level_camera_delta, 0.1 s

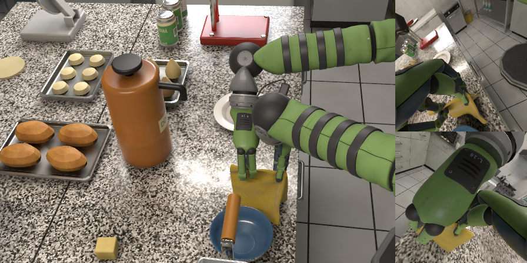R 45 823 691, -2 99 -10, -19 -10 -98, 1, tips 15 28 147, 24 45 144, 7 44 144. L 116 824 688, -2 99 -15, -19 -15 -97, 2, tips 15 -26 147, 22 -43 143, 6 -43 145. Camera 941, -6 70 71, 100 8 0

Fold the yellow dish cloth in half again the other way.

R508519549493500501499t501513500i498493497m499495497 L508518550493500501498t501487500i499505498m500506497
